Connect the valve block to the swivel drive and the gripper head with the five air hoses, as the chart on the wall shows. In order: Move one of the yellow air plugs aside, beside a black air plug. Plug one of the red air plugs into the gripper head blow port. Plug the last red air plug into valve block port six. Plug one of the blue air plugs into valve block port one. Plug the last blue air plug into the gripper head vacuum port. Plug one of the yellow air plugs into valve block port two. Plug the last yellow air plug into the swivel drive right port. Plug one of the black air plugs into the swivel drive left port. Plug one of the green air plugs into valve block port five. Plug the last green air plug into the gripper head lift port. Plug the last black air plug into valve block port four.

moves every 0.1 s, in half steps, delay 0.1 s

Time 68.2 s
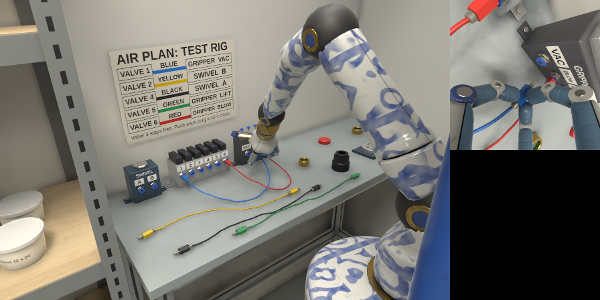C524 R519617497490579560559456568011t500484633i510505632m488508633e544513402

R495508510503490495500t500503498i501500500m503495497
hold
hold
hold
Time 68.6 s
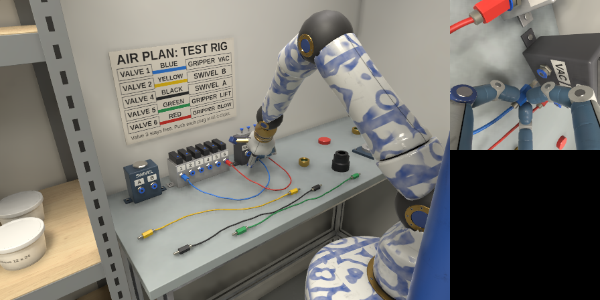C524 R517619500488578561549451572012t500484633i510505632m488508633e543515405

R495498507501498502500t500504498
R490498513
R489500515
R490500513
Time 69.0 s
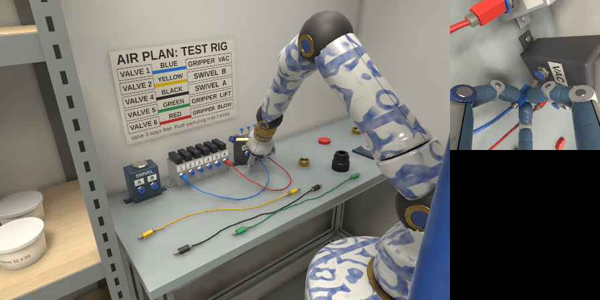C524 R516619501487578561549451572012t500484633i510505632m488508633e543515405

R495498510
R498498504t500503498i498500499m503496497
hold
hold
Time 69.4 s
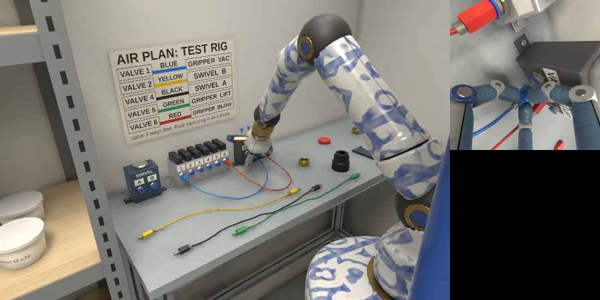C524 R515619503487578561549451572012t500484633i510505632m488507633e543516407

R499500498508498506500t500505497i497498498m505495496
R499500498516498510500t500508495i494496496m508492493
R497500500518498511500t500509494i493495494m510491491
R495498504516498510500i495497496
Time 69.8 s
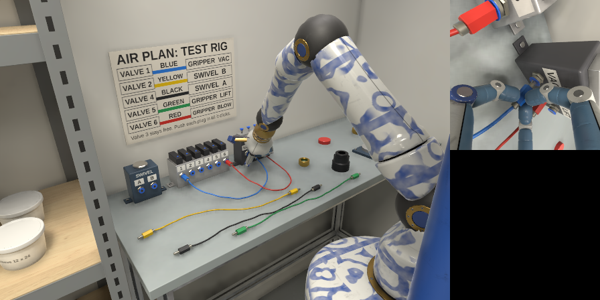C524 R514619503484574565550449570009t500484632i507504630m488508633e540517405

R498498507511498507500t500510494m512490490
R495498507508498504500t500511492i497499499m513489488
Rt500512492i497498499m514488487
Rt500513491i496498498m515488486
